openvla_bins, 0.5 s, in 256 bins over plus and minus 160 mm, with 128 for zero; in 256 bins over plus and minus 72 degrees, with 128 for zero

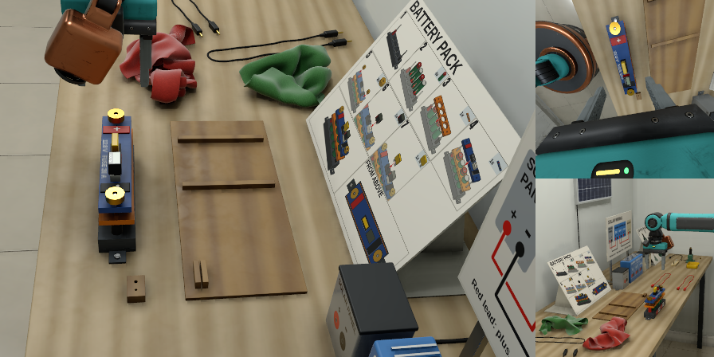R -204 -136 870, -12 75 65, 98 -1 19, 70. Camera 719, 11 -75 -65

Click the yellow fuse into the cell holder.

done
